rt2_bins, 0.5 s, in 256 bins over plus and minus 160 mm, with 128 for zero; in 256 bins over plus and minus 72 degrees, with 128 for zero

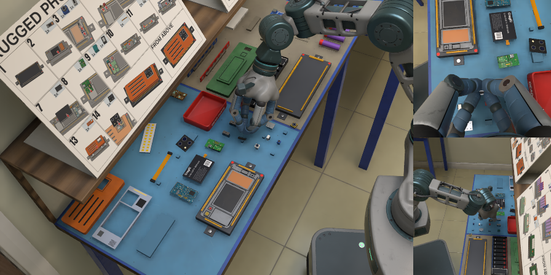R 482 -199 64, 25 42 -87, 30 -89 -35, 8, tips 0 -10 157, 9 0 158, 0 16 157, -17 0 157. Base. Camera 434 551 1061, 12 -58 -81, -99 -10 -8

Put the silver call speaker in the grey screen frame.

0 128 208 123 128 128 136 255 128 128 128 128 128 128 128 128 128 128 128 128 128 128 128
